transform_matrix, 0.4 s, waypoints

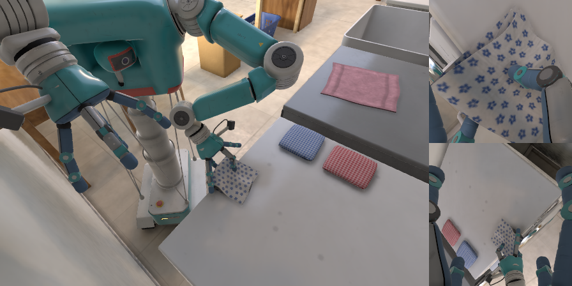R 557 165 327, 40 44 -80, -70 -42 -58, 126, tips 0 -73 123, 73 0 123, 0 73 124, -73 0 123. L 394 335 11, 39 53 -75, 36 66 66, 29, tips 0 20 124, 96 0 108, 0 -23 123, -96 0 109. Camera 768 296 572, -65 1 -76, 8 100 -6
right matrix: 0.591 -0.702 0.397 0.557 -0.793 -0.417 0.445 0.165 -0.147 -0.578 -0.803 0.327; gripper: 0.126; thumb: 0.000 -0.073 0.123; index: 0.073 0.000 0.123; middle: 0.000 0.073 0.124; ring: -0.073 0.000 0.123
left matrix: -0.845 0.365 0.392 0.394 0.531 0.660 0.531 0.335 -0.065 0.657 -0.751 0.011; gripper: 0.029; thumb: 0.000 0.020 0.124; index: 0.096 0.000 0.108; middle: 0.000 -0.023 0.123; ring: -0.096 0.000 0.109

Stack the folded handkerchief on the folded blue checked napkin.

right matrix: 0.592 -0.702 0.397 0.558 -0.793 -0.417 0.445 0.165 -0.147 -0.578 -0.803 0.327
left matrix: -0.846 0.366 0.389 0.393 0.530 0.662 0.530 0.332 -0.063 0.654 -0.754 0.012; gripper: 0.011; thumb: 0.000 0.010 0.124; index: 0.096 0.000 0.109; middle: 0.000 -0.014 0.124; ring: -0.096 0.000 0.108
